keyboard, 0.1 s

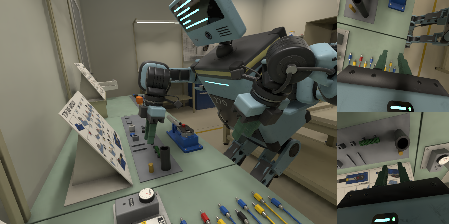R -82 255 547, -21 97 -8, 39 1 -92, 27. L 186 195 419, -16 89 43, 94 0 34, 30. Base. Camera 368, -2 28 96, 100 6 0

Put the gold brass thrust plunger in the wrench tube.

R> f4 s9
